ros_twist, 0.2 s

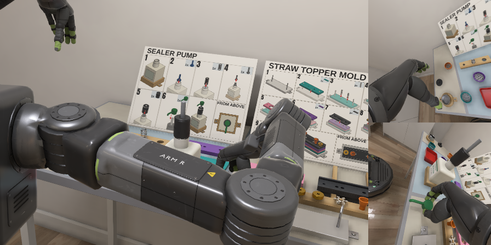R 248 -531 60, 0 0 -100, 64 77 0, 23, tips 15 26 124, 24 64 125, 6 65 125, -10 43 56, -22 42 51. L 497 -81 332, 0 0 -100, -100 0 0, 96, tips 15 12 123, 21 -106 124, 4 -106 125, -13 -107 122, -28 -104 102. Camera -523 -413 516, 93 0 -36, 2 -100 5

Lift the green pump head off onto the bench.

right_twist: {linear: {x: 0.000, y: 0.001, z: -0.097}, angular: {x: 0.00, y: 0.00, z: 0.00}}
right_gripper: {position: 0.008}
right_thumb: {thumb_x: 0.000, thumb_y: 0.000, thumb_z: 0.000}
right_index: {index_x: 0.000, index_y: 0.000, index_z: 0.000}
right_middle: {middle_x: 0.000, middle_y: 0.000, middle_z: 0.000}
right_ring: {ring_x: 0.000, ring_y: 0.000, ring_z: 0.000}
right_little: {little_x: 0.000, little_y: 0.000, little_z: 0.000}
left_twist: {linear: {x: 0.000, y: 0.000, z: 0.000}, angular: {x: 0.00, y: 0.00, z: 0.00}}
left_gripper: {position: 0.096}
left_thumb: {thumb_x: 0.000, thumb_y: 0.000, thumb_z: 0.000}
left_index: {index_x: 0.000, index_y: 0.000, index_z: 0.000}
left_middle: {middle_x: 0.000, middle_y: 0.000, middle_z: 0.000}
left_ring: {ring_x: 0.000, ring_y: 0.000, ring_z: 0.000}
left_little: {little_x: 0.000, little_y: 0.000, little_z: 0.000}
